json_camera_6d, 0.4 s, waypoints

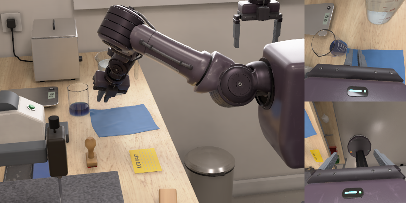R 308 -177 1508, 1 91 41, 99 -8 15, 110. L -167 -12 1711, -36 52 77, 93 12 35, 13. Camera 752, -1 -91 -41
{"right": {"position": [0.308, -0.177, 1.508], "rotation": [-0.171, -0.405, 0.898, 0.985, -0.078, 0.152], "gripper": 0.110}, "left": {"position": [-0.167, -0.012, 1.711], "rotation": [-0.086, -0.844, 0.529, 0.930, 0.123, 0.347], "gripper": 0.013}}

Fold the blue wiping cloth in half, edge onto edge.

{"right": {"position": [0.308, -0.176, 1.508], "rotation": [-0.171, -0.406, 0.898, 0.985, -0.077, 0.152], "gripper": 0.110}, "left": {"position": [-0.183, 0.006, 1.726], "rotation": [-0.086, -0.844, 0.529, 0.930, 0.123, 0.347], "gripper": 0.013}}
